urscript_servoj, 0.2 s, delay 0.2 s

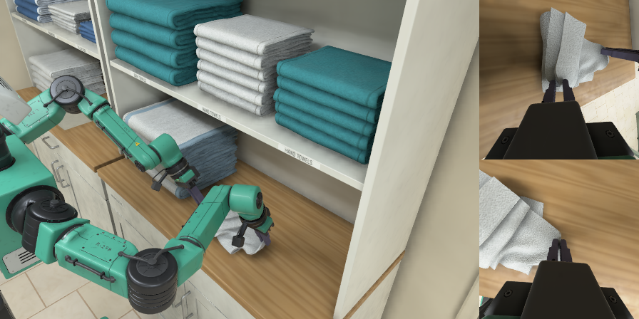R joints 67 75 -70 102 75 -66 20, 544 -369 40, 40 6 -92, 14 -99 0, 4. L joints 119 -2 -125 94 107 -25 85, 492 -172 64, 24 -48 -84, -13 -87 47, 13. Torso joints 680. Camera -37 -865 810, 58 60 -55, 72 -69 0
servoj([1.1618, 1.3062, -1.2293, 1.7840, 1.3161, -1.1454, 0.3541]) # right
rq_move(242) # right
servoj([2.0759, -0.0308, -2.1900, 1.6336, 1.8627, -0.4414, 1.4761]) # left
rq_move(213) # left
set_torso([0.680])

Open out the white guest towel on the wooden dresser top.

servoj([1.1618, 1.3056, -1.2293, 1.7827, 1.3164, -1.1455, 0.3536]) # right
rq_move(235) # right
servoj([2.0831, -0.0313, -2.1901, 1.6380, 1.8571, -0.4349, 1.4857]) # left
rq_move(235) # left
